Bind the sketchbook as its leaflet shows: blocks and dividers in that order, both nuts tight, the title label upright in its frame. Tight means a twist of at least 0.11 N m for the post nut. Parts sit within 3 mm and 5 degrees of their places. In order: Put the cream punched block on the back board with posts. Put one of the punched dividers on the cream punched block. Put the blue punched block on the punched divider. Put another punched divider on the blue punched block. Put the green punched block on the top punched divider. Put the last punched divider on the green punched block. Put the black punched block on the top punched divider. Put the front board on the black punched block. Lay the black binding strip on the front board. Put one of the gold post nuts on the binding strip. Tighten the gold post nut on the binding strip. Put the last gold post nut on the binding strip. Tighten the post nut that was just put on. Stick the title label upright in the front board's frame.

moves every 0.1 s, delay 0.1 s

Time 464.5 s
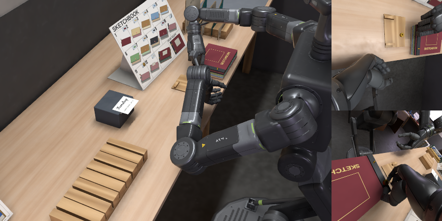C541 R536747602501600501513501401010t517529606i518565607m507543574r490540566l479539559e601692605 L552735543583538542551418474019t515470625i521436626m504437626r488436622l473434609e517722442

Ri501496499m500500497r500500497
Rt500497501i500497501m500500502r500500502l500500502
Rt499498501i499501501l500500503
Rt500502500i500499500m500500501r500500502l500500501
Rt500508497i501494497m500500497r500500497l500500497
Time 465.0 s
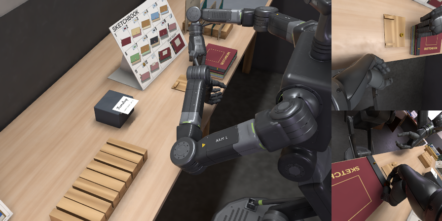C541 R536748602500600500511500401007t518530606i518561607m507543573r490540565l479539559e602692605 L552735543583538542551418474019t515470625i521436626m504437626r488436622l473434609e517722442

Rt501509497i502492497r500500497l501500497
Ri501493497m500500497r500500497l501501497
Rt501509497i501492497m500500497r500500497l501501498
Rm500500497l500500498
Rm500500497r500500497l500500498
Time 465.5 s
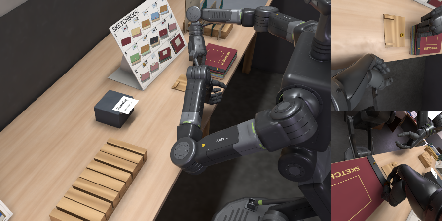C541 R536748602500600500511500401004t518533606i518560607m507543569r490540561l479540555e602692605 L552735543583538542551418474019t515470625i521436626m504437626r488436622l473434609e517722442

Rm500500497r500501497l500500498
hold
R500500499501504500500m500501498r500501498l500501498
R500500499501522500500
R500500500501542500500
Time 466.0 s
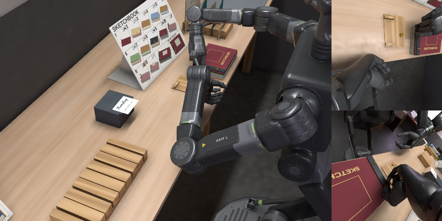C541 R536748602500600500509500400004t518533606i518560607m507543565r490541558l479540552e602692605 L552735543583538542551418474019t515470625i521436626m504437626r488436622l473434609e517722442

R501500500500551500500m500501498r499501499l500501499e550499512
R501499499500549501500
R501499499499532501500
R500499498499516501500
hold
